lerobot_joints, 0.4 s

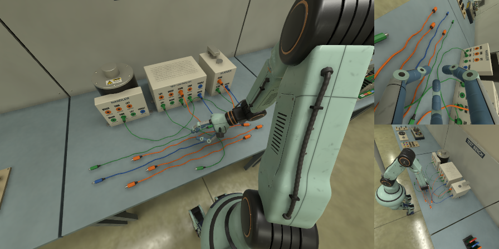R joints 31 25 133 -112 -64 75, 341 13 110, 24 79 -56, 91 3 42, 28, tips 0 -22 146, 19 10 146, -20 11 146. Torso joints 280. Base. Head -22 55. Camera 39 183 670, 53 -22 -82, -38 -93 0
{"j1.pos": 31.1, "j2.pos": 25.1, "j3.pos": 132.9, "j4.pos": -111.5, "j5.pos": -64.1, "j6.pos": 75.0, "grip.pos": 20, "thumb_x.pos": 0.0, "thumb_y.pos": -21.9, "thumb_z.pos": 146.3, "index_x.pos": 19.2, "index_y.pos": 10.5, "index_z.pos": 146.4, "middle_x.pos": -19.5, "middle_y.pos": 10.7, "middle_z.pos": 146.4, "t1.pos": 280.0, "forward.pos": 0.0, "left.pos": 0.0, "turn_left.pos": 0.0, "pan.pos": -22.1, "tilt.pos": 55.1}

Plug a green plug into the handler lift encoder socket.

{"j1.pos": 35.7, "j2.pos": 30.2, "j3.pos": 136.3, "j4.pos": -123.3, "j5.pos": -63.0, "j6.pos": 64.1, "grip.pos": 20, "thumb_x.pos": 0.0, "thumb_y.pos": -22.2, "thumb_z.pos": 145.8, "index_x.pos": 19.3, "index_y.pos": 10.5, "index_z.pos": 146.4, "middle_x.pos": -19.6, "middle_y.pos": 10.6, "middle_z.pos": 146.4, "t1.pos": 280.0, "forward.pos": 0.0, "left.pos": 0.0, "turn_left.pos": 0.0, "pan.pos": -22.1, "tilt.pos": 55.1}
